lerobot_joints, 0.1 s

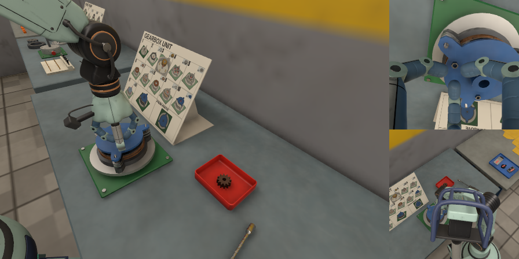R joints -25 -2 124 -6 49 -65, 303 146 107, 0 0 -100, -8 100 0, 20, tips 0 -18 132, 16 9 132, -16 9 133. Torso joints 198. Base. Camera 350 -281 465, 28 73 -62, 94 -33 3
{"j1.pos": -25.5, "j2.pos": -2.1, "j3.pos": 123.8, "j4.pos": -5.7, "j5.pos": 49.0, "j6.pos": -65.4, "grip.pos": 14, "thumb_x.pos": 0.0, "thumb_y.pos": -17.9, "thumb_z.pos": 132.4, "index_x.pos": 15.6, "index_y.pos": 9.2, "index_z.pos": 132.4, "middle_x.pos": -15.5, "middle_y.pos": 9.3, "middle_z.pos": 132.5, "t1.pos": 197.6, "forward.pos": 0.0, "left.pos": 0.0, "turn_left.pos": 0.0}

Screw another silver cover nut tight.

{"j1.pos": -25.5, "j2.pos": -1.3, "j3.pos": 124.1, "j4.pos": -5.8, "j5.pos": 48.1, "j6.pos": -64.8, "grip.pos": 14, "thumb_x.pos": 0.0, "thumb_y.pos": -17.8, "thumb_z.pos": 132.3, "index_x.pos": 15.4, "index_y.pos": 9.1, "index_z.pos": 132.3, "middle_x.pos": -15.8, "middle_y.pos": 9.3, "middle_z.pos": 132.6, "t1.pos": 197.6, "forward.pos": 0.0, "left.pos": 0.0, "turn_left.pos": 0.0}
